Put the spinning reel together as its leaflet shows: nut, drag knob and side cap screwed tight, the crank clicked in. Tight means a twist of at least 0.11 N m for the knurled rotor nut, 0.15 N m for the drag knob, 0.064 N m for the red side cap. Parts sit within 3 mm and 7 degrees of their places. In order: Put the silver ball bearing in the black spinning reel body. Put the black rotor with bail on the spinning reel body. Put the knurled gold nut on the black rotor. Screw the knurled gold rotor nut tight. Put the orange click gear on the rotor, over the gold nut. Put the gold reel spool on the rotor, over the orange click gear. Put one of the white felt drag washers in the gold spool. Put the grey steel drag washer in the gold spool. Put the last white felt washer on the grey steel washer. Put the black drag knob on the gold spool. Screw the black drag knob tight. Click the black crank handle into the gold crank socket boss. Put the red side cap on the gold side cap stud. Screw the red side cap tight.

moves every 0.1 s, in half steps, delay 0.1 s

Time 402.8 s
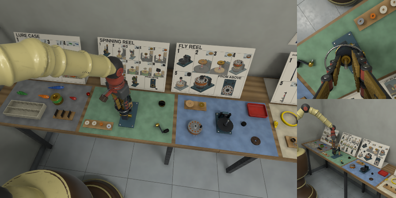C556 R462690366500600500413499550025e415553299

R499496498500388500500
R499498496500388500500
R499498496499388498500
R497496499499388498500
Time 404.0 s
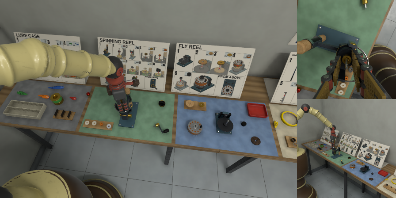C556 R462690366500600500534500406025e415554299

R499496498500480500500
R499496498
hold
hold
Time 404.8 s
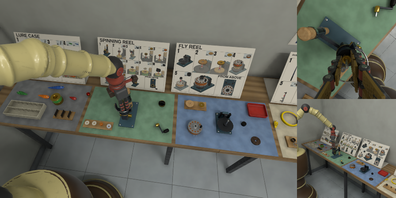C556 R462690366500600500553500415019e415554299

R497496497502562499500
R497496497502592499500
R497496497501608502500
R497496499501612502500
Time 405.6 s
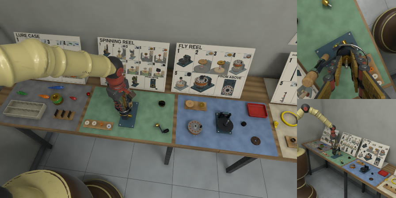C556 R462690366500600500437500422019e415554299

R497498499502612499500
R497498499503612501500
R497498499503612501500
R497498499501612502500
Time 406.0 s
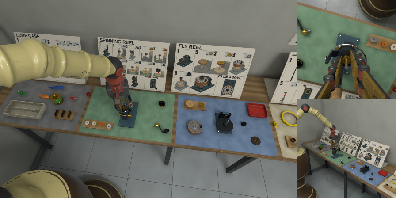C556 R462690366500600500400500492019e415554299

R497498499501612502500
R497498499503614501500
R497498499503614501500
R497498499503612501500
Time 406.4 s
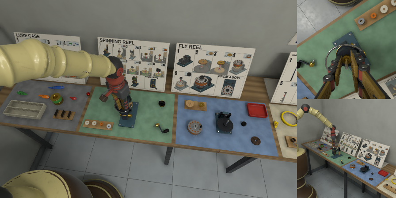C556 R462690366500600500426500567019e415554299

R497498499503612501500
R497498499503612501500
R497498499503612501500
R497498499503612501500
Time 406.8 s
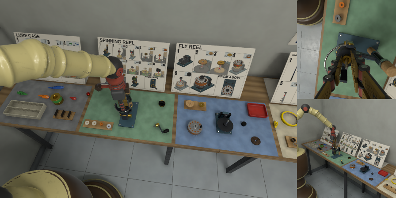C556 R462690366500600500498500600019e415554299

R497498499502612499500
R497498499502614499500
R499498498503614501500
R499498498503612501514
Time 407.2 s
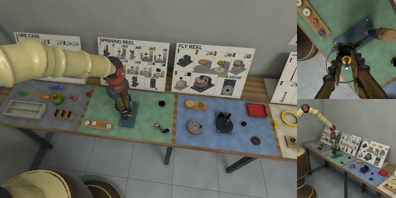C556 R462691366500600500572500570019e415554299

R499498498500612500506
R499498498500606500500
R499498498502578499500
R499496498502544499500
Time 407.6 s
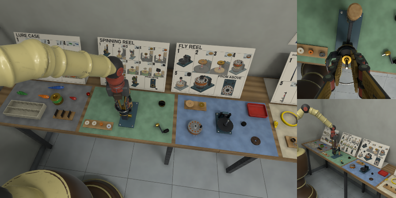C556 R462691366500600500600500497020e415554299

R497494497500510500500
R497494497500480500500
R497496499500440500500
R499496498500408500500
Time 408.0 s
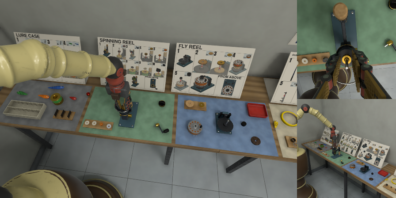C556 R462691366500600500599500485025e415554299

R499496498499392498500
R499496498499388498500
R497496497500388500500
R499496496500390500500
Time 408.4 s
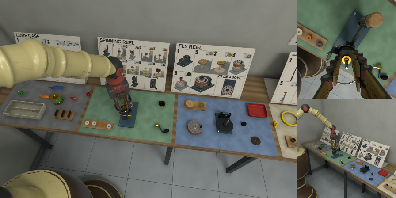C556 R462691366500600500584500554025e415554299

R499496498500390500500
R499496498500390500500
R499498498499390498500
R499496498499388498500
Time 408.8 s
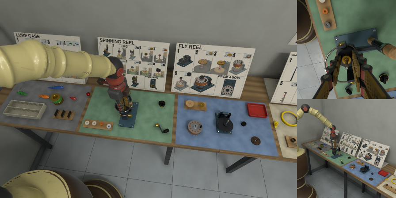C556 R462690366500600500519500598025e415554299

R497496499500388500500
R497496499500390500500
R499498496499390498500
R499496498499390498500
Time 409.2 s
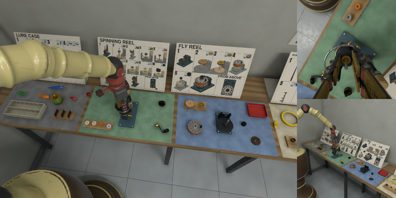C556 R462691366500600500443499582025e415554299

R499496498500390500500
R499496498500390500500
R499496496499388498500
R497496497499388498500
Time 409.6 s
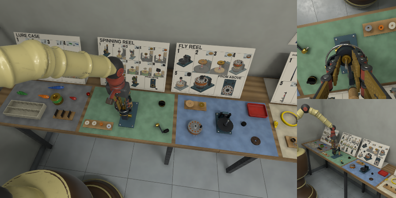C556 R462691366499600500401499516025e415554299

R497496499499390498500
R497498499500390500500
R499498498500390500500
R499496496499390498500
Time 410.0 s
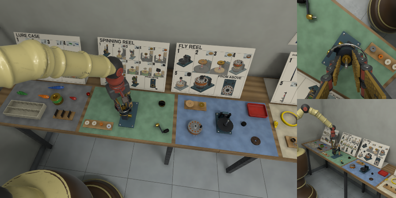C556 R462690366500600500420500440025e415554299

R499496498499390498500
R497496499500388500485
R497498499500388500500
R499496498499396498500
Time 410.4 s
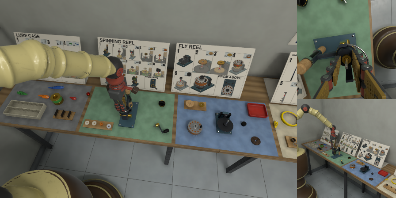C556 R462691366500600500488500401025e415555299

R499496496499424498500
R499496496500454500500
R497496497500478500500
hold
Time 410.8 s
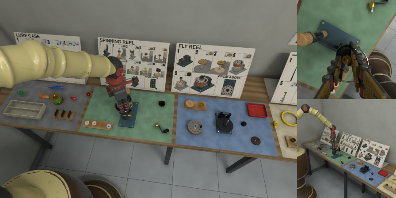C556 R462691366500600500544500410020e415554299

R499496498500500500500
hold
hold
hold
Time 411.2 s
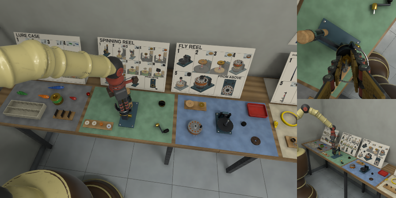C556 R462691366500600500547500412019e415555299

R499496498500512500500
R499496498500528500500
R499496498502560499500
R499496496502590499500
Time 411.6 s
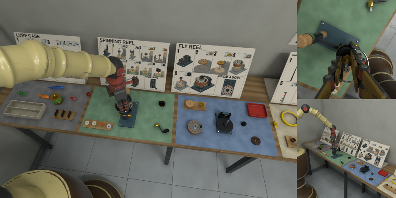C556 R462691366500600500534500406019e415555299

R499496496500604500500
R499496496501606502500
R499496496501606502500
R499496496500608500500
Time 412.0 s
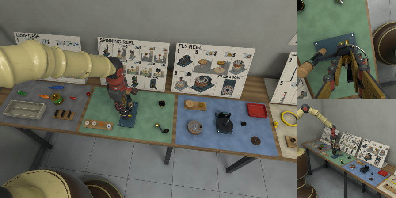C556 R462691366500600500461500408019e415555299

R497496497500608500500
R497496497500606500500
R497496497501606502500
R497496497501608502500
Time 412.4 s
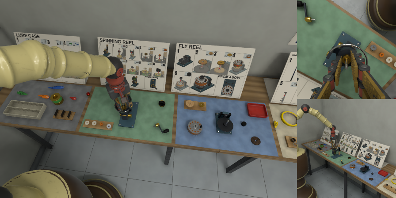C556 R462691366500600500408500462019e415555299

R497496497500608500500
R497496497500602500500
R497496497501574502500
R497496497503544501500
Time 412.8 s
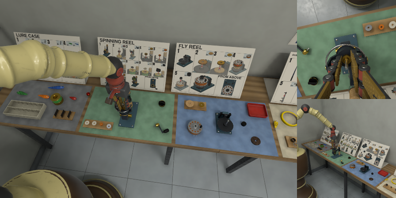C556 R462691366500600500406500535019e415555299

R497496499500520500500
hold
hold
hold
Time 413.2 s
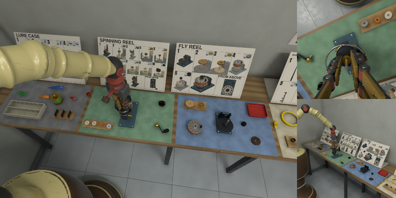C556 R462691366500600500412500547019e415555299

R497496499502522499500
R497496499503546501500
R497496499501558502500
R497496499501558502500
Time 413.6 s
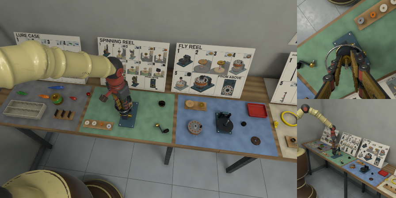C556 R462691366500600500424500565019e415555298

R497496499500556500500
R497496499502556499500
R497496499502558499500
R497496499503558501500
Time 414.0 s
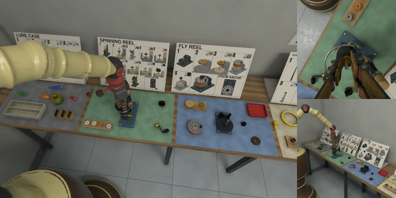C556 R462691366500600500456500590019e415555299

R497496499501558502500
R497496499501556502500
R499496498502542499500
R497496499500490500500
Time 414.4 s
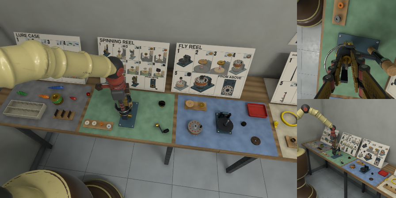C556 R462691366499600500495500600020e415555299

hold
hold
hold
hold
R497496499500514500500
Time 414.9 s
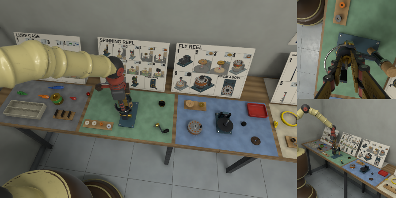C556 R462691366500600499487501599019e415555299

R497496499502532499500
R497496499502542499500
R499496498500494500500
hold
